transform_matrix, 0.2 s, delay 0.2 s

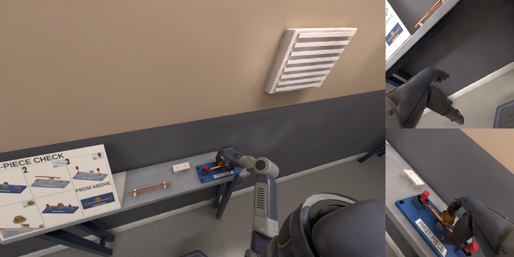R 461 -284 940, 29 11 -95, 89 33 31, 60, tips 15 9 124, 24 84 125, 6 85 125, -10 40 66, -21 39 60. L 169 172 698, 23 0 -97, -97 -8 -23, 96, tips 15 12 123, 21 -106 124, 4 -106 125, -13 -107 122, -28 -104 102. Base. Head -15 40. Camera 113 -23 1526, 74 -20 -64, -26 -97 0
right matrix: -0.346 0.893 0.288 0.461 0.938 0.328 0.108 -0.284 0.002 0.308 -0.951 0.940; gripper: 0.060; thumb: 0.015 0.009 0.124; index: 0.024 0.084 0.125; middle: 0.006 0.085 0.125; ring: -0.010 0.040 0.066; little: -0.021 0.039 0.060
left matrix: 0.076 -0.969 0.235 0.169 -0.997 -0.078 0.003 0.172 0.015 -0.234 -0.972 0.698; gripper: 0.096; thumb: 0.015 0.012 0.123; index: 0.021 -0.106 0.124; middle: 0.004 -0.106 0.125; ring: -0.013 -0.107 0.122; little: -0.028 -0.104 0.102
base: 0.000 0.000 0.000
head: -0.263 0.699

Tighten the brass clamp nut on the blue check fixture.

right matrix: -0.432 0.884 0.178 0.466 0.902 0.425 0.079 -0.282 -0.006 0.194 -0.981 0.943; gripper: 0.049; thumb: 0.015 0.015 0.124; index: 0.024 0.079 0.125; middle: 0.006 0.080 0.125
left matrix: 0.076 -0.969 0.235 0.169 -0.997 -0.078 0.002 0.172 0.016 -0.234 -0.972 0.698
